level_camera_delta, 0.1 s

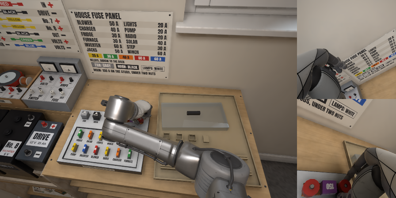R -55 651 439, -1 100 0, 63 0 77, 13, tips 15 31 134, 16 73 136, 7 47 72, -11 45 64. L -247 92 437, 0 100 0, -2 0 -100, 104, tips 9 10 133, 25 -112 135, 7 -113 135, -11 -113 131. Base. Camera 711, -2 76 65, 100 3 0

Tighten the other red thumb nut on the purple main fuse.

R500501500500500500503t500497500i500502500m500500500r500500500 L500500500 B500500500
